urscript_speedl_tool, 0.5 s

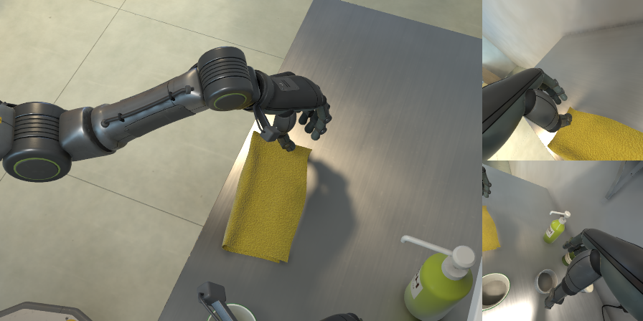R 73 745 135, 0 100 0, 93 0 38, 114, tips 18 -13 147, 25 124 148, 5 125 149, -15 125 145, -33 123 122. L 79 890 548, 9 99 -9, -85 3 -53, 32, tips 18 -31 148, 25 -81 149, 5 -81 149, -15 -81 145, -33 -84 130. Camera 965, -3 87 49, 100 3 0

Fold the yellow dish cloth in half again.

speedl(in_tool([0.000, 0.000, 0.000, 0.00, 0.00, 0.00]), a=5) # right
rq_move(0) # right
set_thumb([0.000, 0.000, 0.000]) # right
set_index([0.000, 0.000, 0.000]) # right
set_middle([0.000, 0.000, 0.000]) # right
set_ring([0.000, 0.000, 0.000]) # right
set_little([0.000, 0.000, 0.000]) # right
speedl(in_tool([0.003, 0.004, -0.006, 0.00, 0.00, -0.02]), a=5) # left
rq_move(142) # left
set_thumb([0.000, 0.014, 0.000]) # left
set_index([0.000, -0.012, 0.000]) # left
set_middle([0.000, -0.012, 0.000]) # left
set_ring([0.000, -0.012, 0.000]) # left
set_little([0.000, -0.012, 0.000]) # left
